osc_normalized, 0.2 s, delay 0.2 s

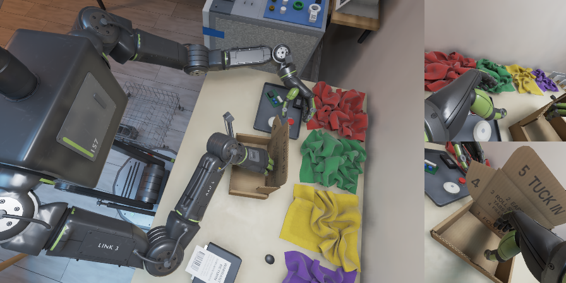R 509 52 888, 2 -1 -100, 98 17 1, 62, tips 15 9 124, 21 85 125, 4 86 125, -12 86 122, -27 88 109. L 638 241 916, -6 -85 -52, -100 6 2, 62, tips 15 -8 125, 21 -85 126, 4 -85 126, -12 -85 122, -27 -88 109. Base. Camera 423 -176 1615, -8 36 -93, 98 18 -1

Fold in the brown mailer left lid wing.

[0.000, 0.003, -0.064, -0.002, 0.001, 0.014, -0.12, -0.002, 0.030, 0.001, 0.000, -0.039, 0.000, 0.000, -0.032, 0.000, 0.000, -0.032, 0.000, -0.001, -0.025, 0.000, -0.033, 0.001, -0.004, -0.001, 0.001, 0.041, -0.30, 0.000, 0.000, 0.000, 0.000, 0.000, 0.000, 0.000, 0.000, 0.000, 0.000, 0.000, 0.000, 0.000, 0.000, 0.000, 0.000, 0.000, 0.000]
